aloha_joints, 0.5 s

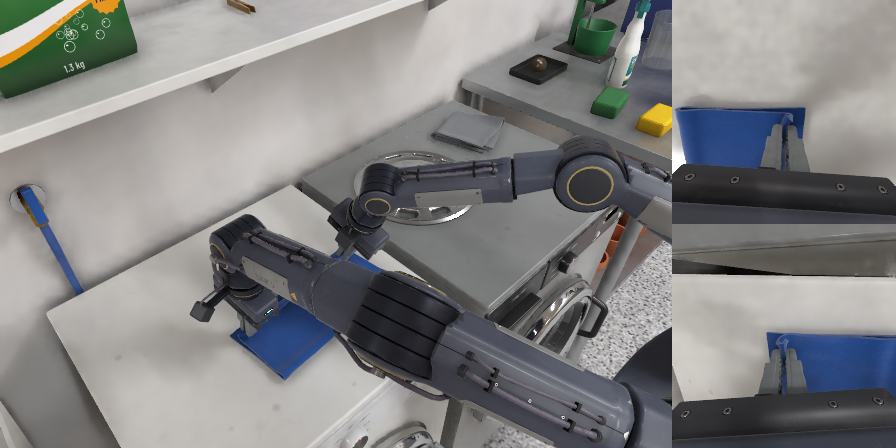R joints -32 82 -5 32 -26 57 -56, 682 137 30, 39 4 -92, -91 -11 -39, 4. L joints 23 58 19 48 -38 66 -87, 657 386 32, 14 1 -99, 99 10 14, 4. Torso joints 505. Camera 119 621 757, 58 -48 -66, -66 -75 -3
[0.395, 1.006, 0.335, 0.839, -0.660, 1.160, -1.512, 0.04, -0.563, 1.438, -0.089, 0.559, -0.446, 0.986, -0.985, 0.04, 0.505]

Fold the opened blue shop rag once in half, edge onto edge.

[0.390, 1.019, 0.336, 0.813, -0.659, 1.173, -1.519, 0.26, -0.560, 1.440, -0.088, 0.556, -0.446, 0.976, -0.986, 0.26, 0.505]
